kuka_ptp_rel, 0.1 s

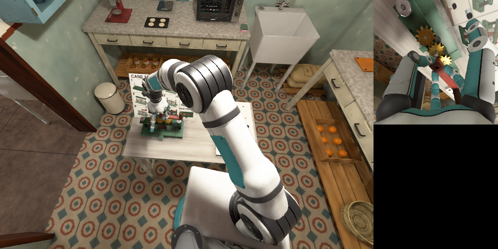R joints -48 48 87 0 46 130, 463 449 160, -1 -1 -100, 14 -99 1, 27, tips 0 -16 144, 89 -29 145, 15 20 144, -14 17 145, -100 -32 140. Torso joints 869. Base. Camera 7 203 926, 49 10 -87, 20 -98 0

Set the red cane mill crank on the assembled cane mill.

PTP_REL {A1 -0.18, A2 0.79, A3 -1.38, A4 -0.22, A5 1.21, A6 -0.68}
GRIP(11.6)
